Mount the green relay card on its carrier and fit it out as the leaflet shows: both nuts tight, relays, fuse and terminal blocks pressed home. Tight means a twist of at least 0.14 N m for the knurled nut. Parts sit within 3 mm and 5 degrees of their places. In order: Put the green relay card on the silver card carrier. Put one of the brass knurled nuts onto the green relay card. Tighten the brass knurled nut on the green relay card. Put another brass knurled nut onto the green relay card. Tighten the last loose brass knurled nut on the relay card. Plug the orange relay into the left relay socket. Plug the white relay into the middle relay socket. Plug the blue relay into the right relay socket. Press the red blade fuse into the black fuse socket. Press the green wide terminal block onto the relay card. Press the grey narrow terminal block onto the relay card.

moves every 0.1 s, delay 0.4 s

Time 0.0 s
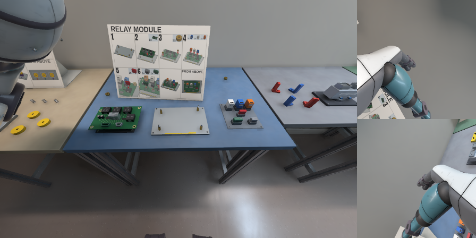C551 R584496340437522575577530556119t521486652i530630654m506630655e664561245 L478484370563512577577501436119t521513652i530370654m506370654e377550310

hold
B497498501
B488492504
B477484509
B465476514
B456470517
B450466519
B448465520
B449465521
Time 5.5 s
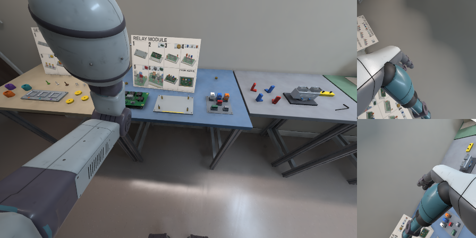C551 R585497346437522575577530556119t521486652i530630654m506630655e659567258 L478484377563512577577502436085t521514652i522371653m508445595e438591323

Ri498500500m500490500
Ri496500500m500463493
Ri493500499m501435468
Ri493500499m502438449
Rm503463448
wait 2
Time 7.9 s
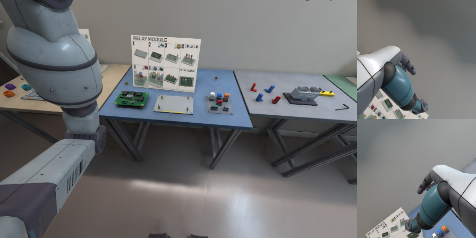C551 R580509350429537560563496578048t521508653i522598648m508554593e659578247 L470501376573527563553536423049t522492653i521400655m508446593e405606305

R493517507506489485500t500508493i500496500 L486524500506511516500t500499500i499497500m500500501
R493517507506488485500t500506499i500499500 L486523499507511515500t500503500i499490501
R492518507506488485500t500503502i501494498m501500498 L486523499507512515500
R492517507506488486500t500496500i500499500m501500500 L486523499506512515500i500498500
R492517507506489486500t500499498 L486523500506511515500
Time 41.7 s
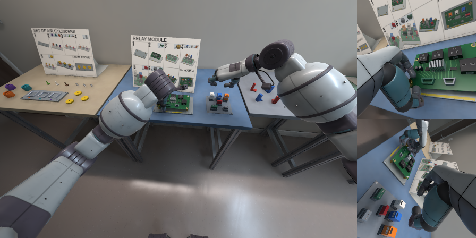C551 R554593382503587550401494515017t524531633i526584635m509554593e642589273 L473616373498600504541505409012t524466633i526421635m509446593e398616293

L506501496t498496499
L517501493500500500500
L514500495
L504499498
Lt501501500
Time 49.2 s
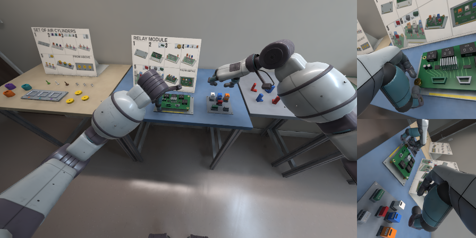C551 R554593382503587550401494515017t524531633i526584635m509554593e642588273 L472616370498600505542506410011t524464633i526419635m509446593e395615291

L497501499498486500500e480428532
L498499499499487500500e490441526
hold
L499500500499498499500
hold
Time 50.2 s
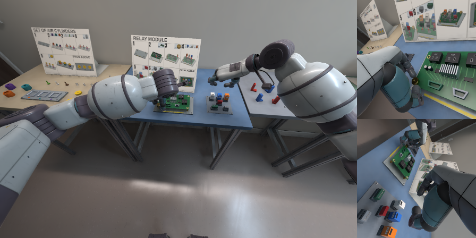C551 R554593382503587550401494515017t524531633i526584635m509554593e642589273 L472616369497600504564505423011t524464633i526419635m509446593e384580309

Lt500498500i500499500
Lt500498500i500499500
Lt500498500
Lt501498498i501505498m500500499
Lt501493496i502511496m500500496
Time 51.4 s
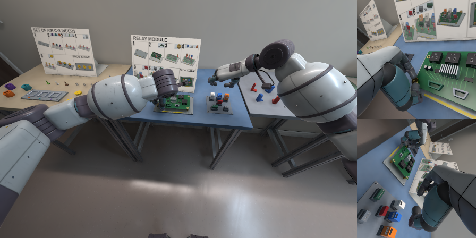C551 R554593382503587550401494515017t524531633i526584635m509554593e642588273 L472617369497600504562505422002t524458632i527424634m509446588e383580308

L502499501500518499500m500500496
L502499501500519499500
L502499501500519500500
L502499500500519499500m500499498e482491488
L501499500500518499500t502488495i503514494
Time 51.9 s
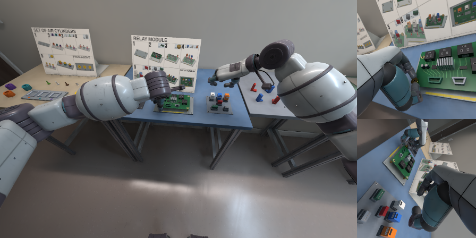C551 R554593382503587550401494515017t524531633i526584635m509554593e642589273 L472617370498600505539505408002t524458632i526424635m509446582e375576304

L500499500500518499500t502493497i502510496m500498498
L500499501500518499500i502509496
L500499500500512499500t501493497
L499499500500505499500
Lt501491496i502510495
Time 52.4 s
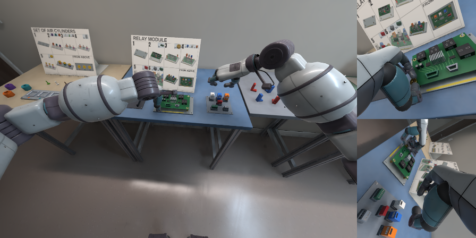C551 R554593382502587550401494515017t524531633i526584635m509554593e642589273 L473617370499600505504505400003t524458632i527425635m509444578e367572298

Lt501489495i502511494m500501501
Lt501488495i502513493
Lt500493497i501508496
Lt500499500i500501500m500499499
Lt500501500i500499500m500499499
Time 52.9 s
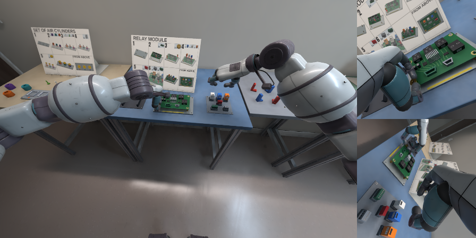C551 R554593382503587550401494515017t524531633i526584635m509554593e642589273 L473617370501600505494505400002t525458632i527425635m509444579e364571296

Lt500501500
Lt500501499i500499499
Lt500501499
Lt500504500i500496499
L500500500t500505500i500496500
Lt500503500i500496500
Li500497500
L500501500500498500500i500497500
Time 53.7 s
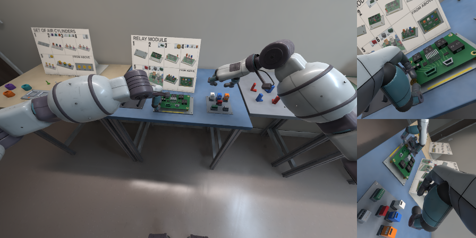C551 R554593382503587550401494515017t524531633i526584635m509554593e642589273 L473616370500600505493505400007t525460632i526423635m509444578e364571296

L499501500500490500500e507502506
L499501500500483501500i500499501
L500500500500480501500t500500501i500501501m500501504
L501500499500480501500t499501501m500501507
L500499499500479501500m500501507e519506515
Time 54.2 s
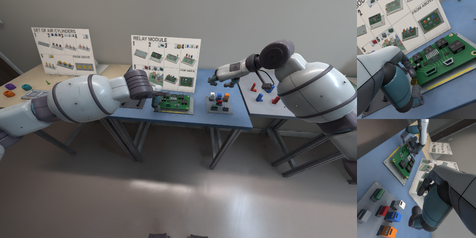C551 R554593382503587550401494515017t524531633i526584635m509554593e642589273 L472617370501600505499505400013t525464632i526417635m509444578e365571296

L501499499500479501500m500500507
L501499500500479501500m500500507
L501500500500483501500m500500506
L501500500500490501500m500501505
hold
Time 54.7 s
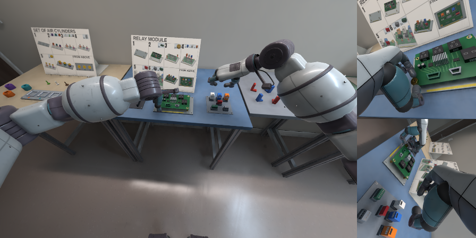C551 R554593382503587550401494515017t524531633i526584635m509554593e642588273 L472616370499600505530505405012t525464633i526418636m509445585e373575303

hold
hold
Li500501500
Lt500496501i500505500
Li500505500
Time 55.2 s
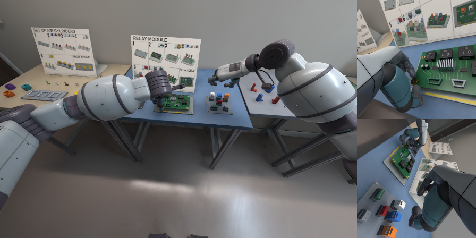C551 R554593382503587550401494515017t524531633i526584635m509554593e642589273 L472616370498600504548505413012t524465633i526418636m509446593e379578306

Lt500496500i500505500
Li500500499
Li500499499
Lt500498500
Lt500497500
Lt500496500
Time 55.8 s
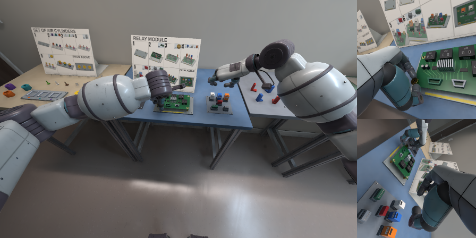C551 R554593382503587550401494515017t524531633i526584635m509554593e642589273 L472616370497600504548505412006t525460633i526421635m509446593e379577306

Lt500500499i500502499
Lt500494497i501508497m500500498
Lt501488493i502514493m500501496
Lt502484492i503516492
L500499500500506500500m500500496
L500499500500514500500t502484493i503515493m500500496e486490493
L500499501500519500500m500500496
L501498501500521499500t502485493m500500496
L501499501500521499500
L501499501500521499500i503516492m500500496
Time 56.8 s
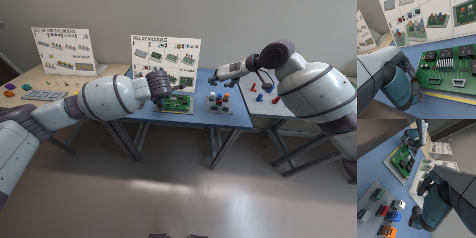C551 R554593382503587550401494515017t524531633i526584635m509554593e642589273 L472617370497600504543505410002t525457632i526423634m509446588e376576305

L500499501500520499500e481490486
L499499501500520499500m500499497
L499499501500514499500
hold
Lm500499498
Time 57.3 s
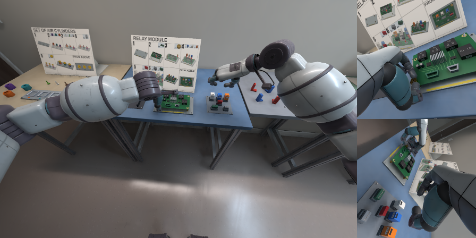C551 R554593382502587550401494515017t524531633i526584635m509554593e642588273 L473617370498600505509505401001t525456632i527424635m509446582e367572298

hold
hold
Lt499491496i501509496
Lt500499499i500502499m500500501
Lt500501500i500499500
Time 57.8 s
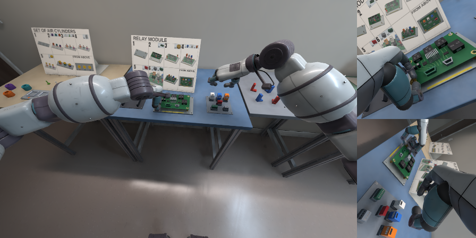C551 R554593382503587550401494515017t524531633i526584635m509554593e642589273 L473617370500600505494505400002t527456632i527424635m509444578e364571296

hold
Lt500500499i500499500
L500500500t500500499
Lt500504500i500496499
Lt498510502i499492499m500501506
Lt497512503i499491500m500500507
L500500500500501500500t498506500i499492500m500500507
Lt499501499i500498500m500500507
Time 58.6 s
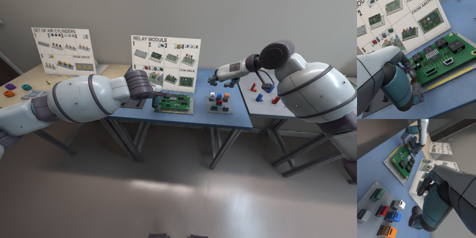C551 R554593382503587550401494515017t524531633i526584635m509554593e642589273 L473616370500600505493505400005t527459632i526422635m509444579e364571296

Li500502500m500501506
Lm500501505
hold
hold
R502501508499504501500 L500494500
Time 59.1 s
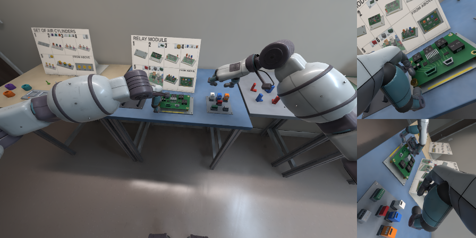C551 R554593382503587550401494515017t524531633i526584635m509554593e642589273 L472616370500600505493505400018t525468633i526413635m509446590e364570296

R504502516498509503500 L500486499
R506503524496514505500 L499476500500501500500
R507504528496516505500 L497471501501503501500e494484501
R508504530496518505500 L493469503503509502500
R508504531496518505500 L489472504504514503500
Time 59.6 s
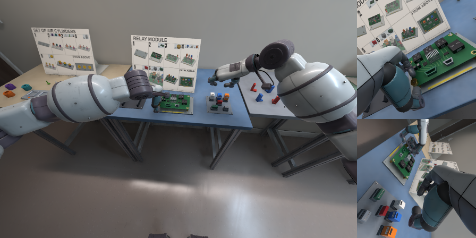C551 R554593384504587549402493519017t524531633i526584635m509554593e641589274 L473615370500600505493505400017t525468633i525415635m509446592e364570296

R509504531496518505500 L485478506504516504500
R509505531496518505500 L484484508505517504500
R509505532496519505500 L484491509505518504500
R509504532496519506500 L484494508505518504500
R509504532496518505500 L484496508505518503500
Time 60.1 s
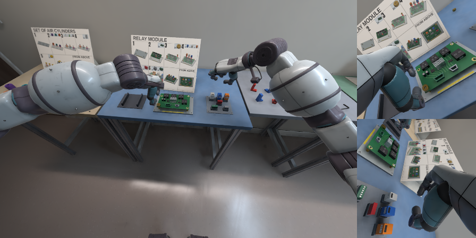C551 R559596400508592539414487549017t524531633i526584635m509554593e634591281 L468600372497599511476509403017t525468633i525415635m509446592e358561293

R509505531496518505500 L484496508505518503500e484488482
R509504531496518505500 L484497508505517503500
R509505531496519505500 L483497508505517504500
R509505532496519505500 L484498507505518504500
R509504532496519505500 L484497508505518504500
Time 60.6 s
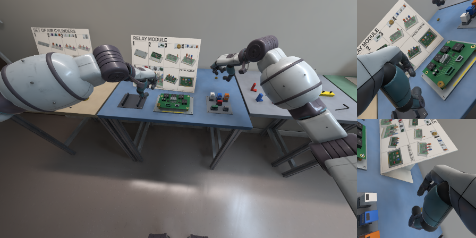C551 R563598414510595529433485573017t524531633i526584635m509554593e625591290 L461596376494598520449514415017t525468633i525415635m509446592e351557285

R510505531496518505500 L484497508505518504500
R510504531496518504500 L484496509505518504500
R510505532496518504500 L484496508505518504500
R509505532496518505500 L483497509504517504500
R509509531496518505500e477486519 L483498508504517504500
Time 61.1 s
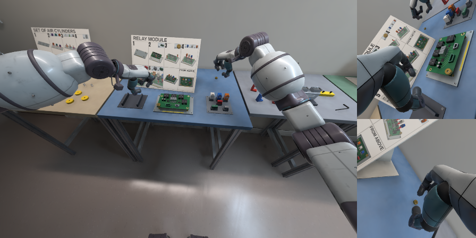C551 R568600429507598517461487591017t524531633i526584635m509554593e615590300 L453595380494595531424516437017t525468633i525415635m509446592e345553278

R509512529497517504500 L484497509505518504500
R507515521498513502500 L484497508505518504500
R504517511499507501500 L483497508505518504500
R502511504500503500500 L483497509505518504500e501499502
L484496509505517504500
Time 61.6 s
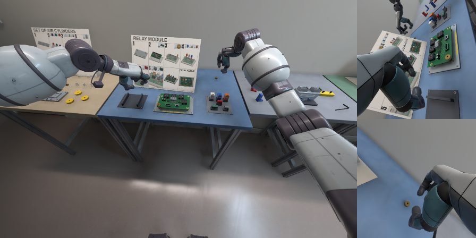C551 R573605446501600506495494600017t524531633i526584635m509554593e602583310 L444593385499591541406513468017t525468633i525415635m509446592e343551275

L486496508505516504500
L487498506504513503500
L492499504502508502500
hold
hold
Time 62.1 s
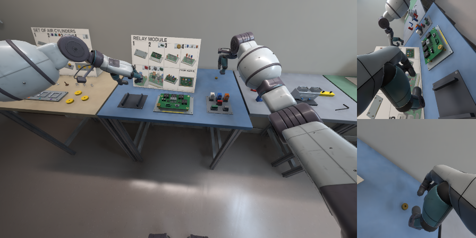C551 R574609449500600505502495600017t524531633i526584635m509554593e599583312 L437591390505588548400509496017t525468633i525415635m509446592e343551275

hold
R497507500500498500500
R494516501500495500500
R492526501500494500500
R493528501500495500500
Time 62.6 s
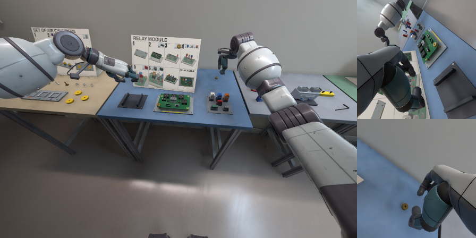C551 R574609449500600505502495600017t524531633i526584635m509554593e599583312 L434590391508586550400506506017t525468633i525415635m509446592e344552276

R496526499500496500500
R498518499
R500512500
R500510500
R501507500 L500500500
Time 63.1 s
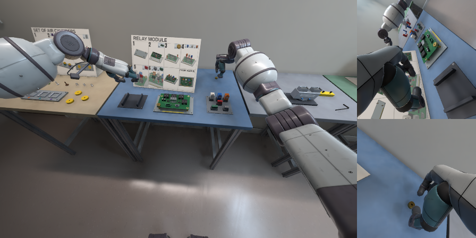C551 R570620449500600505493495600017t524531633i526584635m509554593e597587311 L434591391508587549400506505017t525468633i525415635m509446592e344552276

hold
R500500500
hold
hold
R500502500
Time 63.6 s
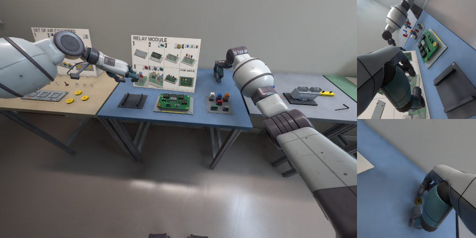C551 R570625449500600505493495600017t524531633i526584635m509554593e597589310 L434590391508587549400506505017t525468633i525415635m509446592e344552276

R500504500
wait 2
R501501501t500503500i500497500
R501500502t500505500i500495500
hold
Ri500495500
